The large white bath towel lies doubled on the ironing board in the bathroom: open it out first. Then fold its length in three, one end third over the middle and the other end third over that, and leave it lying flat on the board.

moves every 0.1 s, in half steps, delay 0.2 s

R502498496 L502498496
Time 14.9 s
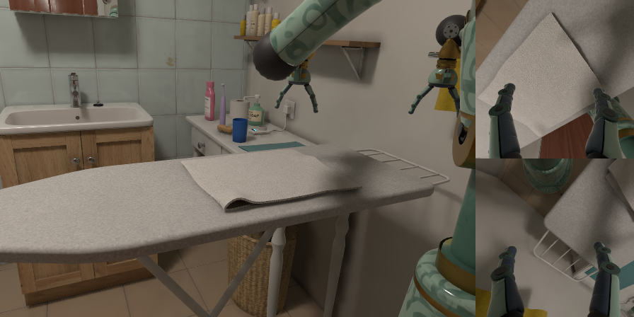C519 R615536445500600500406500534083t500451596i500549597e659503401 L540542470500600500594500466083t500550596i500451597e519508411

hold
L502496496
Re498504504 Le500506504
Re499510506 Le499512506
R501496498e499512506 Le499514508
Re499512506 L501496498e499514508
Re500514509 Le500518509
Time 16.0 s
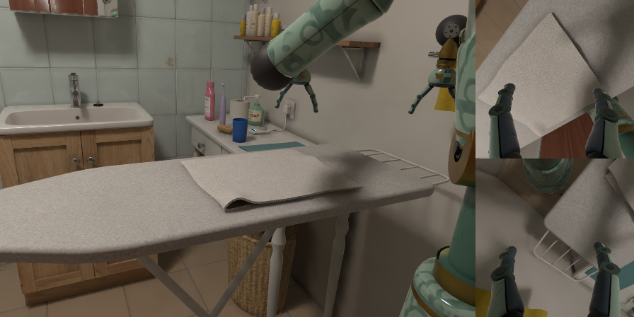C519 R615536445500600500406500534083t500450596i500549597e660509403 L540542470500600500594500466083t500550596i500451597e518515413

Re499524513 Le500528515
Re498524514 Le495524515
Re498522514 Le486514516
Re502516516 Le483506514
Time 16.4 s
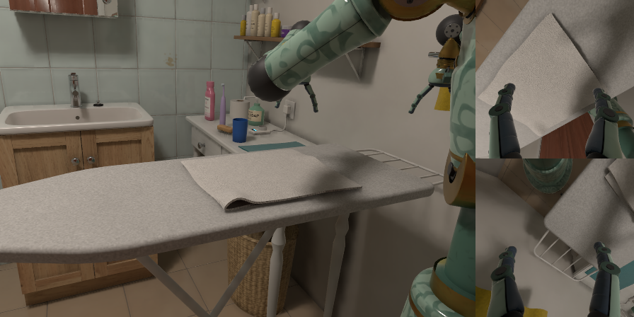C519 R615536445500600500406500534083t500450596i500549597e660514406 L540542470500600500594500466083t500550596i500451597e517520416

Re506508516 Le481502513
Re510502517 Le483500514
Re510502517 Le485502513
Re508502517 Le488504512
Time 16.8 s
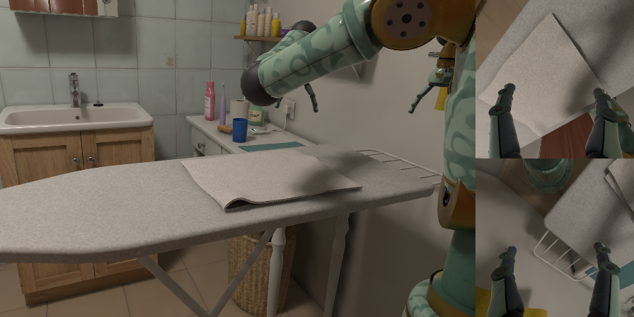C519 R615536445500600500406500534083t500450596i500549597e661516409 L540541470500600500594500466083t500550596i500451597e512521418

Re507502514 Le488504512
Re505504513 Le491504511
Re503504512 Le493506510
Re504504511 Le495506511
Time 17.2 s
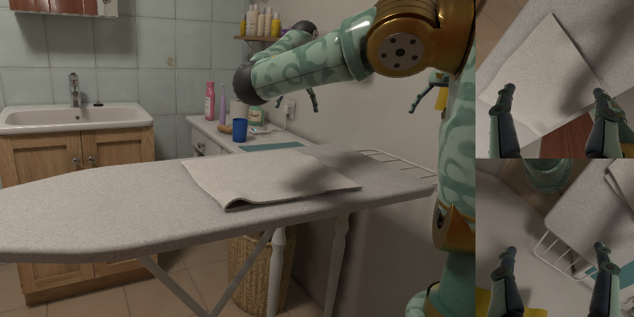C519 R615536445500600500406500534083t500450596i500549597e663517412 L540541470500600500594500466083t500550596i500451597e509522420

Re502506510 Le495508511
R501500498e500506509 Le498510510
Re501504507 Le499508508
Re500502504 L502500496e499506506
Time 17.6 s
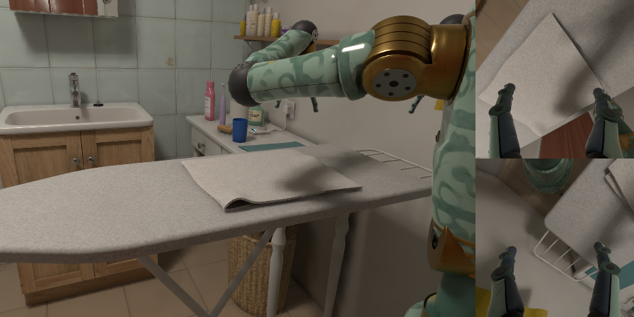C519 R615536445500600500406500534083t500450596i500549597e664518414 L540541470500600500594500466083t500550596i500451597e508523422

R502500496e500504504 Le500504504
hold
Re499502502 Le502504505
hold
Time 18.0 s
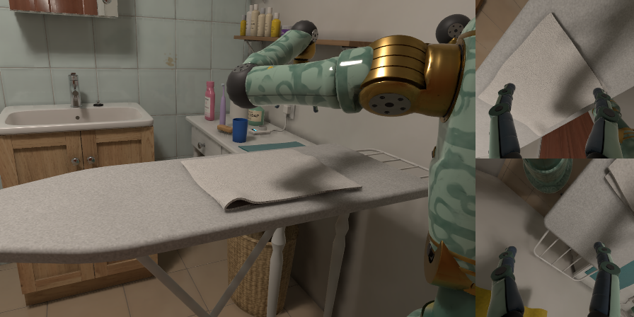C519 R615536445500600500406500534083t500450596i500549597e664519415 L540542470500600500594500466083t500550596i500451597e507524422

hold
hold
hold
R514498484e518496493 L505506494500508500500
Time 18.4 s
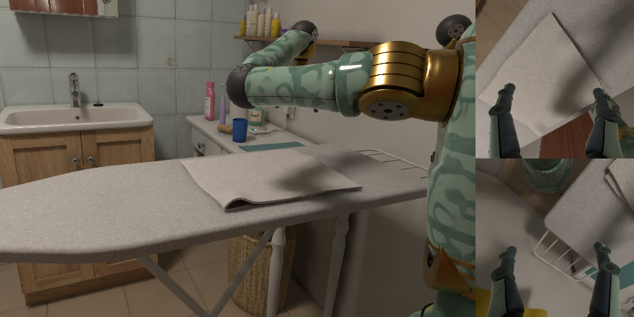C519 R615536445500600500406500534083t500450596i500549597e664519415 L540541470500600500594500466083t500550596i500451597e507524423

R528496471e537484486 L509512489500518500500e495494496
R502498496 L502496496500498500500e503500503
Le508510508
hold
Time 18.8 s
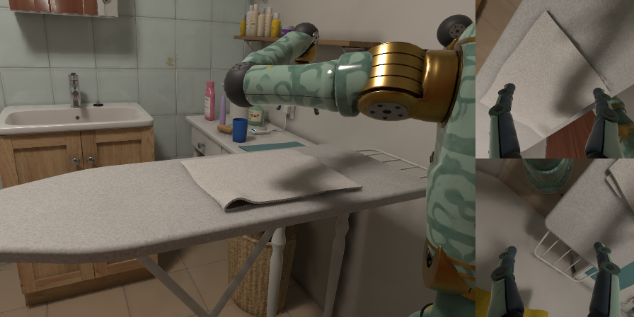C519 R615536444500600500406500534083t500450596i500549597e665519415 L540542470500600500593500463083t500550596i500451597e507523422

hold
hold
L505504494502508501500
L509510489502518501500e495490496
L514516484500526500500e492488492
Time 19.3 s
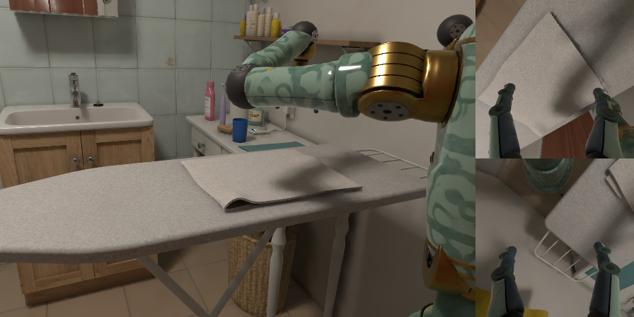C519 R615536444500600500406500534083t500450596i500549597e665519415 L540542470500600500593500464083t500550596i500451597e507524423

L514518482500530500500e492488492
L515520481500532500500
L515520481500534500500
L515520481500534500500
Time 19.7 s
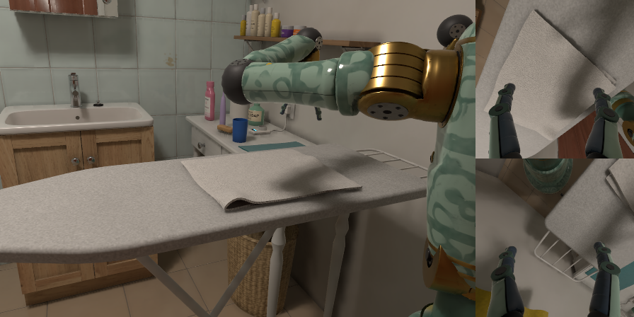C519 R615536444500600500406500534083t500450596i500549597e665519415 L543546467500600500583500444083t500550596i500451597e505521420

L514520482502532501500
L514520482502532501500
L514520482500532500500
L515520481500532500500
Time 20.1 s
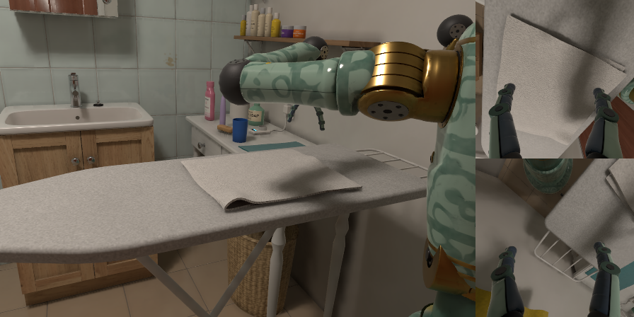C519 R615536444500600500406500534083t500450596i500549597e665519415 L546551464500600501568501427083t500550596i500451597e504521419

L514520482500532500500
L513514486500526500500
L509510489500518500500
L506504492502510501500
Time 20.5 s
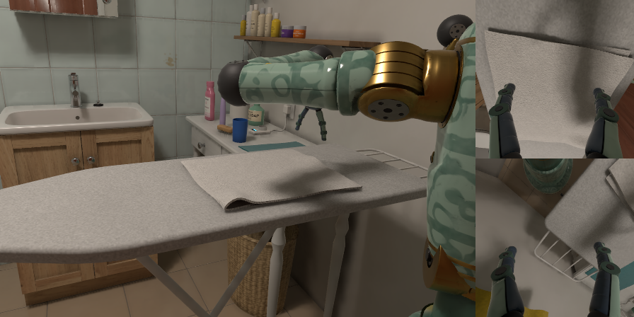C519 R615536444500600500406500534083t500450596i500549597e665519415 L549556460500600501547501412083t500550596i500451597e503522418

hold
L502498496500500500500
hold
L501502498
L500522496
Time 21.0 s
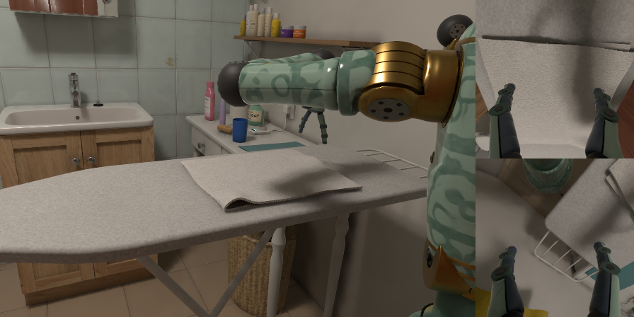C519 R615536444500600500406500534083t500450596i500549597e665519415 L550557460500600501543501410083t500550596i500451597e503522418

L501544494
L501550494
L498544495
L500526496
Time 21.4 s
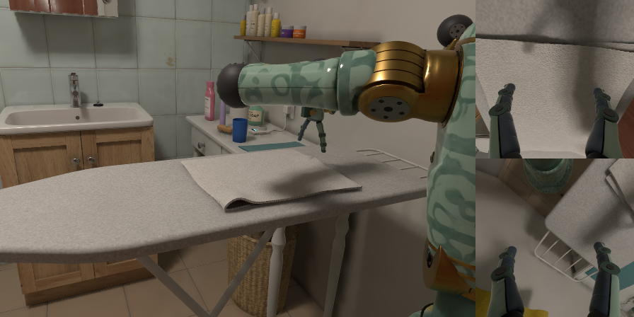C519 R615536444500600500406500534083t500450596i500549597e665519415 L550563459500600501543501410083t500550596i500451597e503523417

hold
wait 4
L502496496
hold
hold
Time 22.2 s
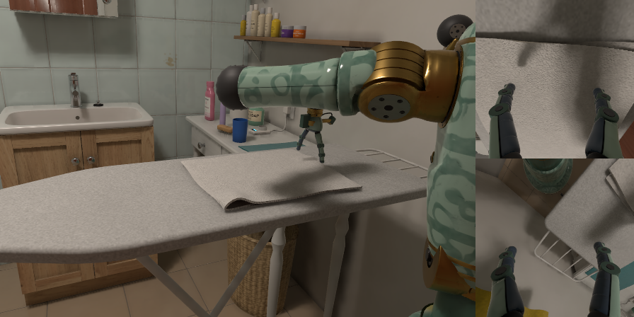C519 R615536444500600500406500534083t500450596i500549597e665519415 L550568459500600501543501410083t500550596i500451597e503524416

L502498496
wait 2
L502506496
L502514496
L499520497
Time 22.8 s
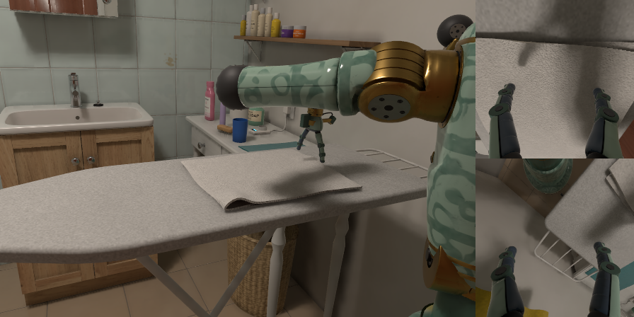C519 R615536444500600500406500534083t500450596i500549597e665519415 L550568459500600501543501410083t500550596i500451597e503524416

L499522497
L501522498
L501520498
L501516498
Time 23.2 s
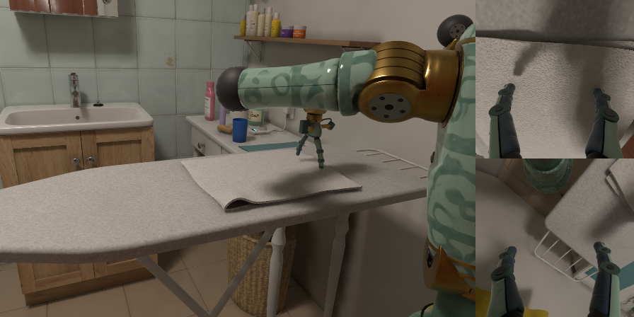C519 R615536444500600500406500534083t500450596i500549597e665519415 L549573459500600501543501410083t500550596i500451597e503525416

L502512496
L502506496
hold
hold
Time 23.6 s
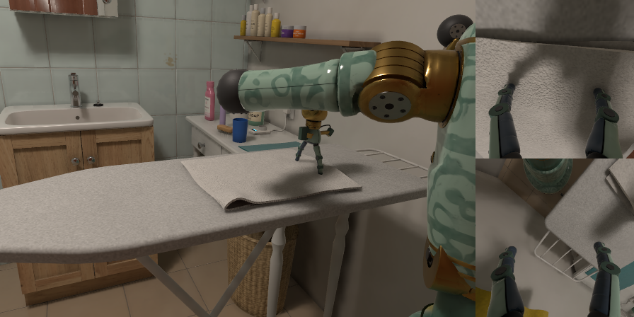C519 R615536444500600500406500534083t500450596i500549597e665519415 L549576459500600501543501410083t500550596i500451597e503526416

hold
L514502504
L530502511
L552502521
L570502529t500498501i500502501
L577500534
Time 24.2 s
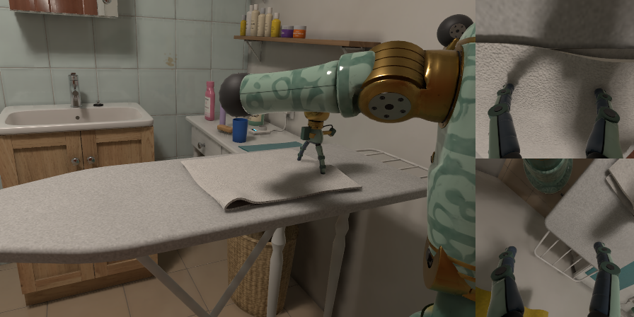C519 R615536444500600500406500534083t500450596i500549597e665519415 L553576461499600501543501410083t500552596i500449596e507531421

L577500534t500496502i500504502
L576502532
L572500530
L559500524t500495502i500505502
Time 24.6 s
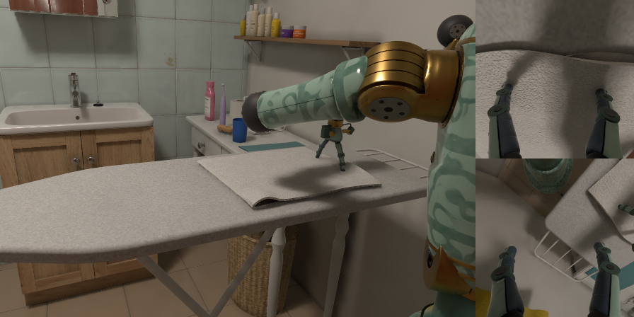C519 R615536444500600500406500534083t500450596i500549597e665519415 L569576468499600500543501410083t500552596i500449596e521539431

L544500515i500505502
L524498506t500495502
L510492502i500505502
L504480500
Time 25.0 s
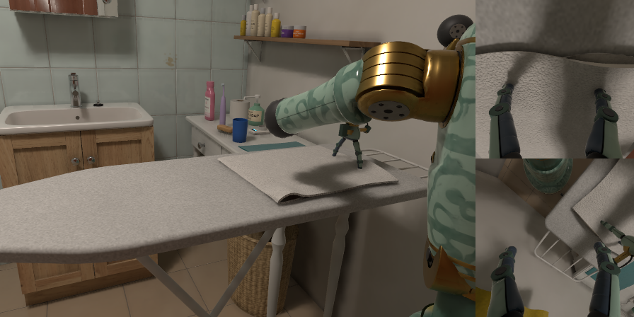C519 R615536444500600500406500534083t500450596i500549597e665519415 L579576473499600500543501410083t500550596i500450596e530541435

L503470497i500504501
L500478496t500500499i500500499
R502498496 L499490497t500502499i500497499
Lt500503499
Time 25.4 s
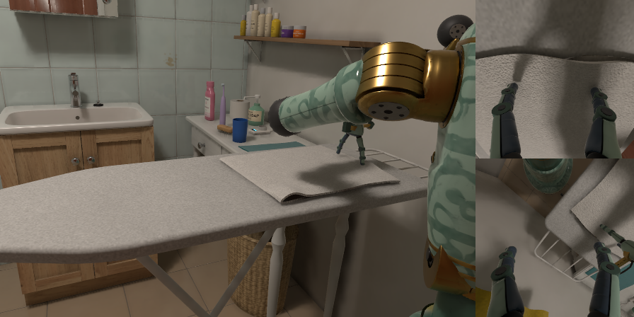C519 R615536444500600500406500534083t500450596i500549597e665519415 L580572473500600501543501410081t500546598i500454598e530540436

hold
L502494496t500497500i500506500
L502474496t500488500i500512500e501484507
L502456496500494500500e497466512
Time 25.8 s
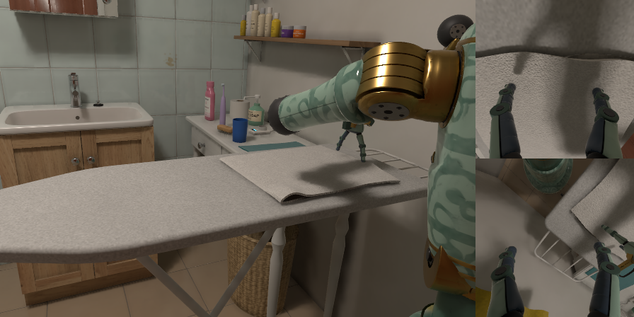C519 R615536444500600500406500534083t500450596i500549597e665519415 L580571473500600501543501410083t500549597i500451597e530540436

L501468498505466498500t500490499i500510499e497476507
L503488499509436495500t500493499i500509499e496498498
L503496497509424495500t500494500i500504500
L504498500509422495500t500497500
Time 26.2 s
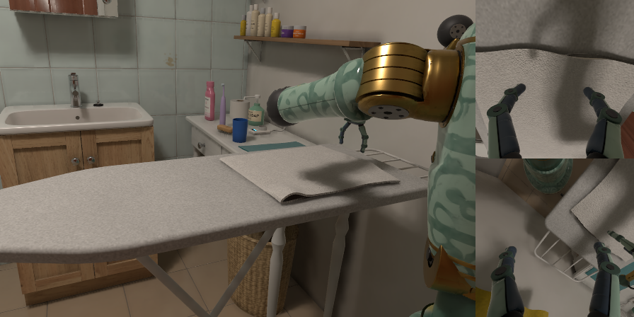C519 R615536444500600500406500534083t500450596i500549597e665519415 L580565473500600503558503419060t500536597i500465597e529536437

L508498501511422496500t500493501i500519498
L510498502511420494500t500502500i500502500
R502498496 L510498502511420494500t500499500i500502500
L512498503509424495500t500501499i500493500
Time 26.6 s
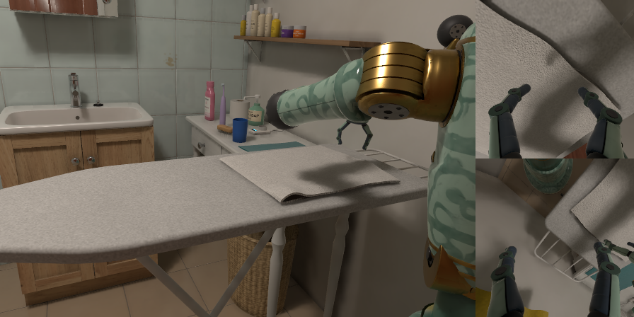C519 R615536444500600500406500534083t500450596i500549597e665519415 L581565474500600510591504458049t500531597i500470597e529538437

L510498502508438497500
L508498501506456496500
L504498500503476497500
L503498499502492501500i500499500e503496503
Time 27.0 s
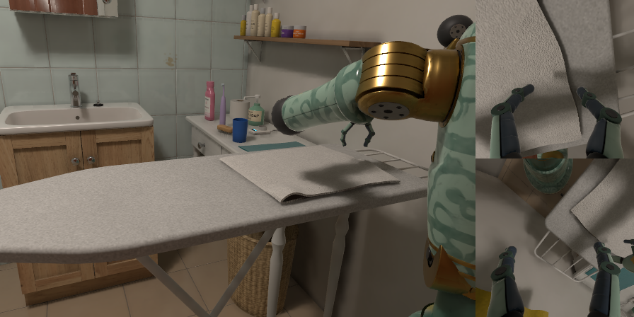C519 R615536444500600500406500534083t500450596i500549597e665519415 L583565476496599517599501516048t500530596i500471597e533541437

hold
hold
L506508496498500510500
L512518497496500520500
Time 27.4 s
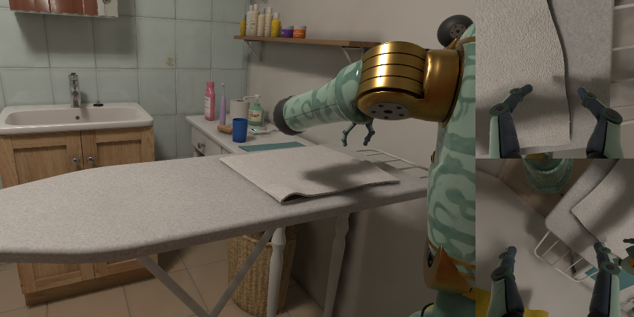C519 R615536444500600500406500534083t500450596i500549597e665519415 L583565476496598517597500523049t500530596i500470597e533540438

L512524497494500524500
L510528498495500526500
L507532499496500524500
L505532498496500520500
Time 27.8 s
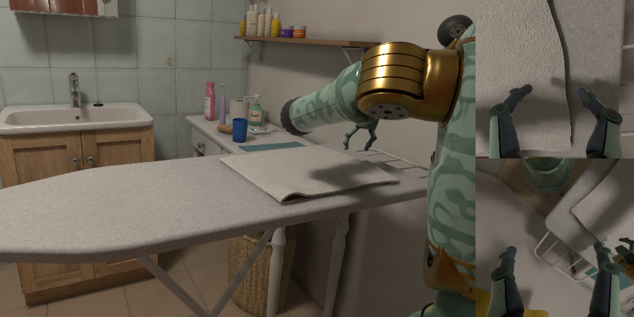C519 R615536444500600500406500534083t500450596i500549597e665519415 L585570476481597514596515523049t500530596i500470597e540541440

L503524497
L502514496
L502506496500500500500
Lt500501501
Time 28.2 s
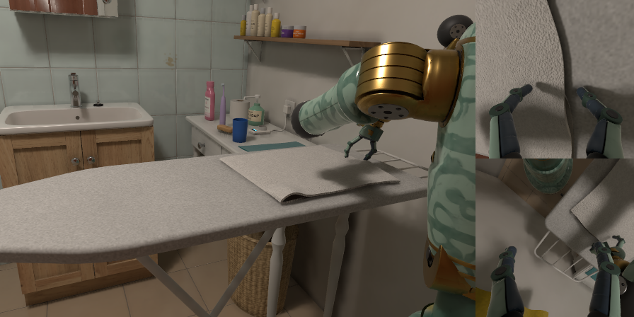C519 R615536444500600500406500534083t500450596i500549597e665519415 L586576476470595511594526522049t500530596i500470597e544543440

hold
Lt500502501
hold
L495500496501500494500t500503501
L490496493503500484500
L490496493506500476500
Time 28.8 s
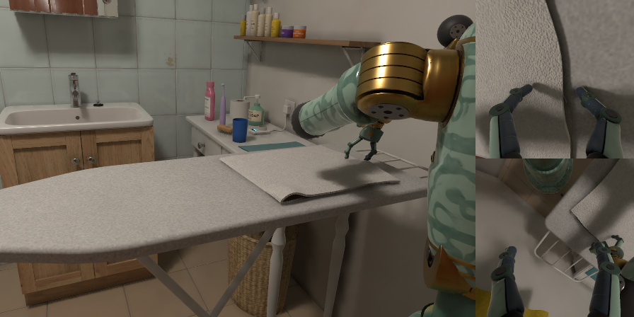C519 R615536444500600500406500534083t500450596i500549597e665519415 L586576476471595512594526523048t500529596i500470597e544543440

L491496496507500475500t500500499
L495498496505500483500t500499499
L500500496502500490500
Lt500499500
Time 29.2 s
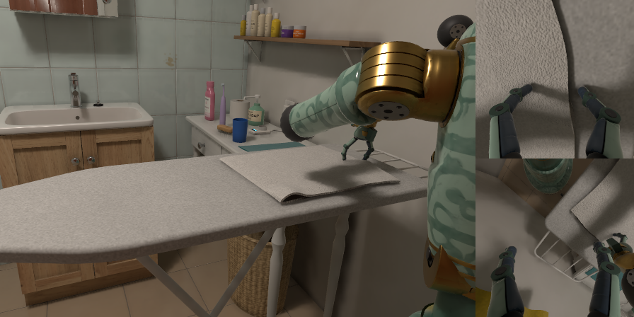C519 R615536444500600500406500534083t500450596i500549597e665519415 L584575475488598515597508523051t500532597i500470597e535544437

hold
L501498498
hold
Lt500494500
Lt500481500
Lt500469496
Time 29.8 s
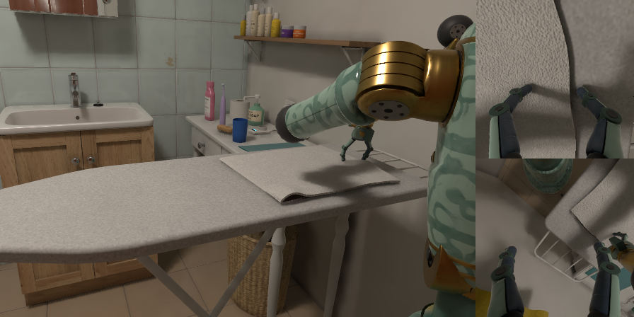C519 R615536444500600500406500534083t500450596i500549597e665519415 L584576475491598516597506523049t500530596i500470597e535544436

Lt500468490
hold
Lt500488493
hold
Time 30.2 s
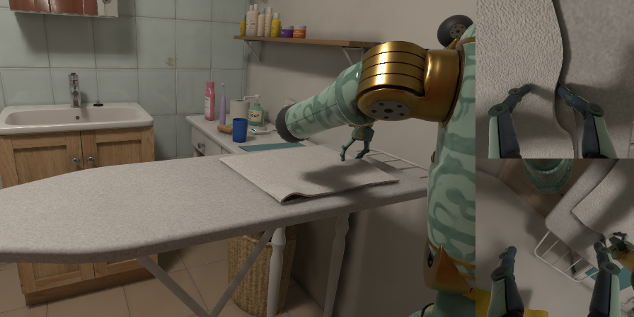C519 R615536444500600500406500534083t500450596i500549597e665519415 L584576475491598516597506523020t500500592i500468597e535544436

hold
hold
hold
hold
